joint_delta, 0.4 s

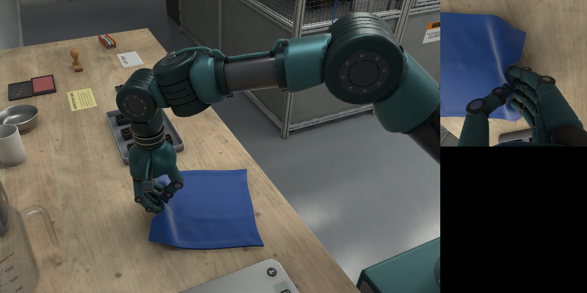R joints -56 44 68 1 69 -16, 403 568 943, 0 -2 -100, 32 95 -2, 0, tips 0 -12 143, 35 0 145, 12 6 147, -12 5 147, -35 0 145. Camera -203 691 1531, 73 -32 -60, -40 -92 0

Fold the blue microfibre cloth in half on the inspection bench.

R515413617488458496500t500506498i500500500m500494497r500495498l500499499
